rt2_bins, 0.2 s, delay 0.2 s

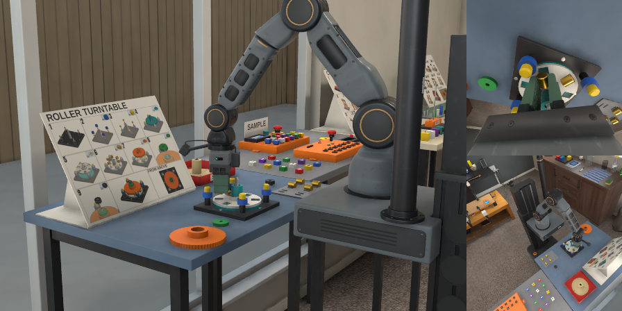R 453 84 56, 0 0 -100, 48 -88 0, 16. Base. Camera -470 1409 496, 54 -81 -22, -83 -56 0

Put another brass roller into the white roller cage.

0 128 128 122 128 128 130 255 128 128 128
